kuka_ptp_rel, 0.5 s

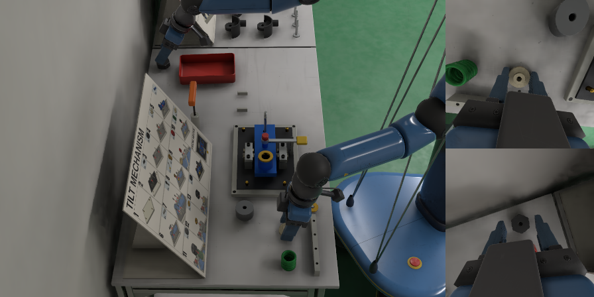R joints 25 35 54 -5 -60 10, 676 -512 56, 41 -28 -87, -56 -83 0, 56. L joints 1 23 71 6 -83 -27, 618 203 16, 20 -10 -98, -44 -90 1, 40. Torso joints 754. Base. Camera 1071 986 1286, -24 -63 -74, -92 40 -4

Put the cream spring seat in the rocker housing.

R: PTP_REL {A1 0.06, A2 -0.02, A3 0.02, A4 0.07, A5 0.01, A6 -0.07}
L: PTP_REL {A1 -2.02, A2 -0.74, A3 8.03, A4 -0.47, A5 -7.03, A6 2.73}
L: GRIP(30.8)
